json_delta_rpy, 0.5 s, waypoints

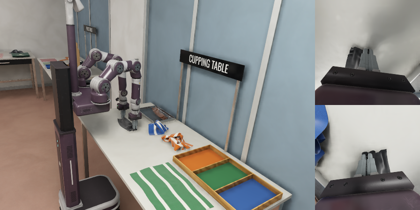R 362 -100 26, 0 0 -100, -100 0 0, 6. L 360 126 25, 0 0 -100, 100 0 0, 3. Base. Camera -422 -1632 885, 50 78 -36, 85 -52 6

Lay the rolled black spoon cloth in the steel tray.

{"right": {"position": {"x": 0.0, "y": -0.1, "z": 0.0}, "rotation": {"roll": 0.1, "pitch": 0.0, "yaw": 0.0}}, "left": {"position": {"x": 0.0, "y": 0.0, "z": 0.1}, "grip": 0.00}, "base": {"forward": 3.8, "left": 10.5, "turn_left": 0.0}}
